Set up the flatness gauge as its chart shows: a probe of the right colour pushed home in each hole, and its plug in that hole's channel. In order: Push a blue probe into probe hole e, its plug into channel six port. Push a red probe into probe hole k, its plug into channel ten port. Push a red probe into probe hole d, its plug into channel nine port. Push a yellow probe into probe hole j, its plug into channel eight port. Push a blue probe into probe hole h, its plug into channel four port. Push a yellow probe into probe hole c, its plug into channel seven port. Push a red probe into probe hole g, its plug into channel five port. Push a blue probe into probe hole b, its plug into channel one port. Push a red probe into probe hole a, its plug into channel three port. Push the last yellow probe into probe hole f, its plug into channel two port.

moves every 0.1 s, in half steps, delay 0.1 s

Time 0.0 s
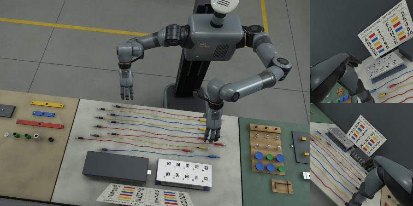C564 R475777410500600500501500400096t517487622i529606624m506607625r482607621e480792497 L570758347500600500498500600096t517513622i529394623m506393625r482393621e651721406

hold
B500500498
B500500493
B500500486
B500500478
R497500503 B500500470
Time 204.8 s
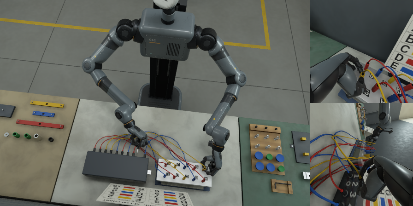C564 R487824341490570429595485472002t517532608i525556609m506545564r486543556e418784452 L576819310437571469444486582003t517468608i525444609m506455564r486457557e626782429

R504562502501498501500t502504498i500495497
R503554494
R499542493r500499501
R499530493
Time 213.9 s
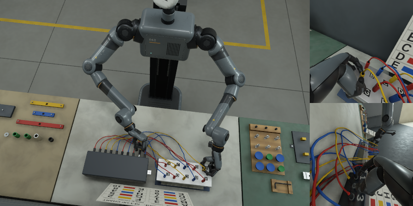C564 R487829338493569428596485477011t517527624i525565625m506544575r487540567e419784449 L576822309436570469444486582002t517468607i525444609m506455564r486457556e625783429

L500520500
L499524499
R502502496 L499526499
L500528500
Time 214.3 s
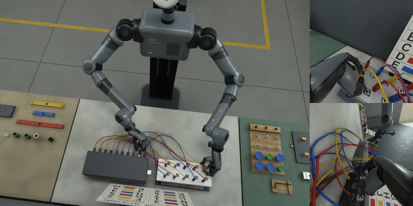C564 R487829339493569428596485477011t517527624i525565625m506544575r487540567e419784449 L576822309436570468444486582002t517468607i525444609m506455564r486457556e625783429

L501530499
L501532499
hold
R500508497500502500500 L499524499
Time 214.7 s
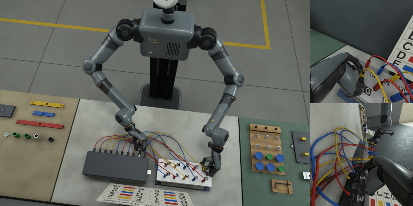C564 R487829339493569428596485477011t517527624i525565625m506544575r487540567e419784449 L576824309436570468444486582002t517468607i525444609m506455564r486457556e625784429

R499514499500506500500
R499520501501508501500
R500524500501508501500
R499528499
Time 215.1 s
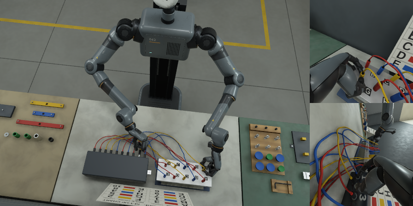C564 R487831339491569429595486474011t517527624i525565625m506544575r487540567e421787451 L576824309436570468444486582002t517468607i525444609m506455564r486457556e624784429

R500526497500502500500
R500520497
R502514496
hold
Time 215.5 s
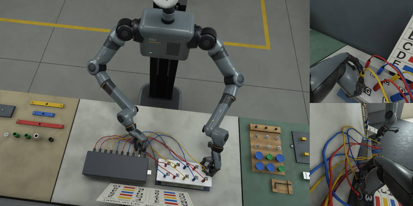C564 R487836340489569429595486472011t517527624i525565625m506544575r487540567e423791453 L576824309436570468444486582002t517468607i525444609m506455564r486457556e624784429

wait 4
R499504493
hold
R500504494
hold
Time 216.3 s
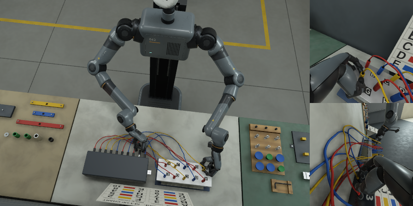C564 R487836340489569429595486472011t517527624i525565625m506544575r487540567e423791453 L576824309436570468444486582002t517468607i525444609m506455564r486457556e624784429

hold
Rt500506500i499496500 L499522499t503481491i499517489
R502504496 L499518499t503484493i499515491
Rt500506500i499495500 L499516499t502486494i499513492
Rt500506500i499495500 L499512499t502487495i499512493
Rt500505500i499495500 L499508499t502488495i499511494
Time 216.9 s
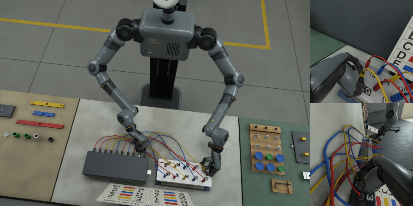C564 R487837339489569429595486472003t517533624i525561625m506544575r487540567e424791453 L576824309436570468444486582002t517468607i525444609m506455564r486457556e625784429

Rt500501500i500499500 L499506499t502489495
Rt501506497i500494497m500500499r500500499 L499504499i499510494
Rt501512495i499488495m500500497r500500497 L499502499t502490496
Rt502516494i499485494 Li499509495
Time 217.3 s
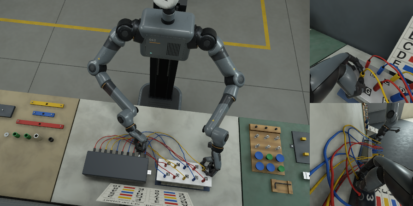C564 R487837339489569429595486472001t517534624i525559625m506544575r487540566e424791453 L576824309436570469444485582002t517468607i525444609m506455564r486457556e625784429

R499502499m500500497r500500497
Rm500500497r500500497
Rm500500497r500500497
Rm500500497r500500497
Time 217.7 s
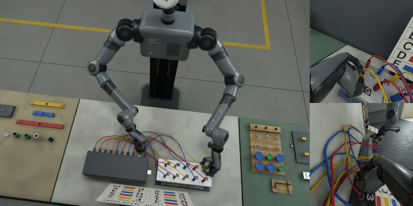C564 R487837339489569429595486472000t516536623i525558624m506544571r487540562e423791453 L576823309436570469444485581002t517468607i525444609m506455564r486457556e625784429

hold
R500500500m500500497r500500497
R501500501
hold
Rt504514495m500500497r500501498
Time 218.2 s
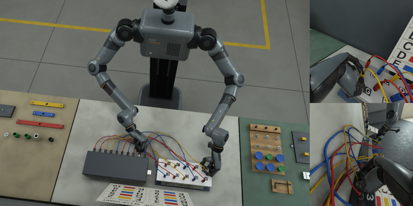C564 R487837339489569429595486472000t515536623i525558624m506544567r487540558e423791453 L576823309436570469444485581002t517468607i525444609m506455564r486457556e625784429

hold
hold
R499496496t505522492i498478490m500501499r500501500
R499492493t506530486i498471484
R498492489i498471484r500501500
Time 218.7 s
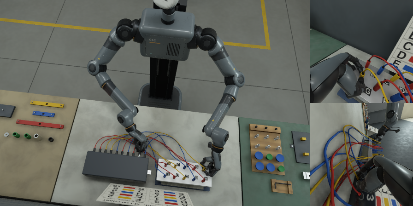C564 R487837339489569429595486472000t516536623i525558624m506544564r487541557e423791453 L576823309436570469444485581002t517468607i525444609m506455564r486457556e625784429

R498496489t507531486i498471484
R498500486
R499500484
R499502487
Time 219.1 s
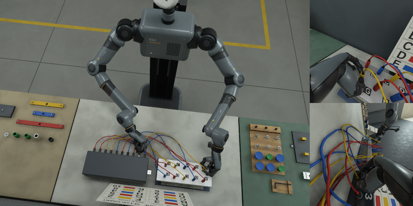C564 R486836338489570429595486471000t515537623i524558624m506545564r486542557e423790452 L576823309436570469444485581002t517468607i525444609m506455564r486457556e625784429

R500502492
hold
Lt502491496
hold
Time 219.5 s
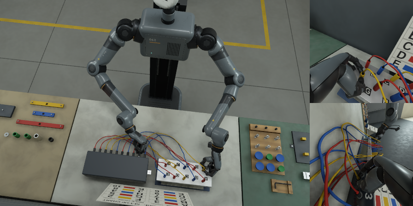C564 R486836337489570429595486471000t515537623i524558624m506545564r486542557e424790451 L576823309436570469444485581002t517468607i525444609m506455564r486457556e625784429

hold
R499500490
R498500486
R498502483
R498502483499500501500
R498502480
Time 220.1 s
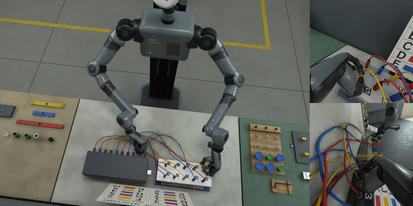C564 R486836336489570429595486471000t515536623i524558624m506545564r486542557e424789450 L576823309436570469444485581002t516468607i525444609m506455564r486457556e625784429

R497502476
R495502474t506531485
R497504473
R498502480
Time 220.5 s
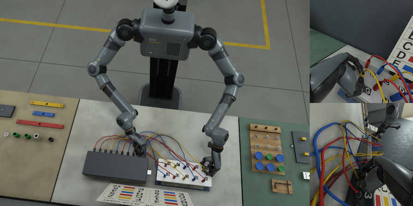C564 R486836334489570429595486471000t515537623i524558624m506545564r486542557e424789449 L576823309436570469444485582002t516468607i525444609m506455564r486457556e625784429

R498502483
Lt502494498i499507496
Lt502493497i499508495
Lt502492497
Li499510494
R498502486t505523491i498477489 Lt502493498i499507496
R499500493t502508497i500492497 L502502496t501498499i500503498
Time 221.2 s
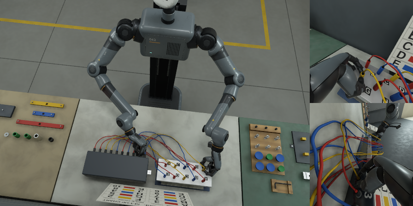C564 R486836334489570429595486471000t515537623i524558624m506545564r486542557e424788448 L576823309436570469444485582002t516468607i525444609m506455564r486457556e625784429

R500496500t500499500i500501500 L503498497t500501500i500499500
R498486513t500499500i500501500 L510488502t500502500i500498500
R492472527t500499500i500502500 L515476510t500502500i500497500
R477458540t500498500i500502500 L519466523t500502500i500497500
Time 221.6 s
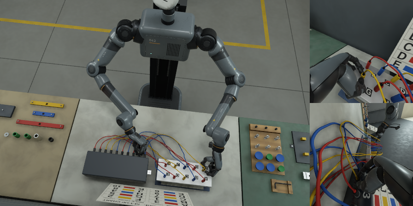C564 R486834335489569429595486471000t514535623i525560625m506545564r486542557e423789449 L578822309436570469444485581004t516469607i525443609m506455564r486457556e626783430

R460450545t500493500i500505500m500500502r500499501 L520462533t500505500i500493500m500501503r500501502
R438446542t501493500m500499506r500499505 L513464543t501505500i501492500m500501507r500501505e537478531
R418450538t502494500m500500506r500498506 L505472547t501503500m500502507r500501505e535480535
R407454535t502497501i500502501m500500506r500498506 L501480551m500500506r500501505
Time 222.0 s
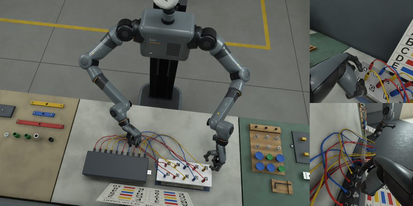C564 R476823344489569428595486472008t515529623i525564624m506544567r487541560e413782457 L581815317436570469444485581012t517474607i526435609m506456568r487458560e632780435

R401456535m500500506r500499505 L501484554m500500505r500501505
R400458533i500501500r500500504 L499486555m500499504r500501504
R401460532 L497488552r500501503
R406464528 L497490549
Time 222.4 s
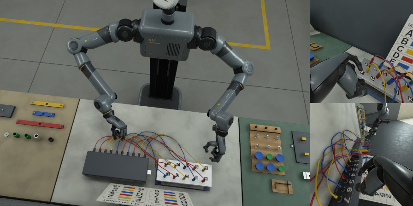C564 R455813352489569428595486472011t516527624i525565625m506544574r487540566e400762467 L581811329436570469444485581013t517474607i526433609m506456574r487459565e638777444

R414466525m500500501 L495492545
R418466524 L496492542r500500501e516486532
R421468524 L497492541e514486530
R436474519 L499492534e512488524
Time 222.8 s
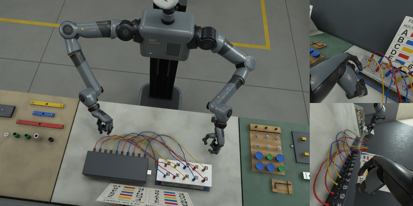C564 R437805358489569428595486471011t516527624i525565625m506544575r487540567e397737473 L580809338436570469444485581013t517474607i526433609m506456575r487460566e642776452

R460486515 L498494521e506494516
R480494508 L498498510e504496507
hold
R500502500
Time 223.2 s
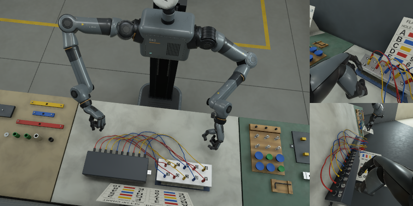C564 R429802361489569428595486471011t516527624i525565625m506544575r487540567e398728475 L580808343436570469444485581013t517474607i526433609m506456575r487460567e644774456

hold
hold
R500500500
hold
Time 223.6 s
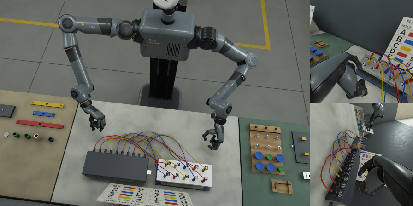C564 R429802361489569428595486471011t516527624i525565625m506544575r487540567e398728476 L580808343436570469444485581013t517474607i526433609m506456575r487460567e644774456

hold
hold
hold
hold
